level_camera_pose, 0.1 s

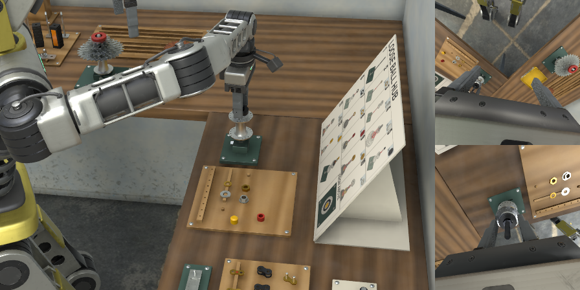R 26 929 1391, 0 100 0, -25 0 -97, 43. L -222 722 1439, 0 100 0, -37 0 93, 110. Base. Camera 1046, -2 60 80, 100 3 0
R507732598500600500475500403043 L444681610500600500463500593110 B500500500

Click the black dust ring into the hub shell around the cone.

R506732598500600500475500403027
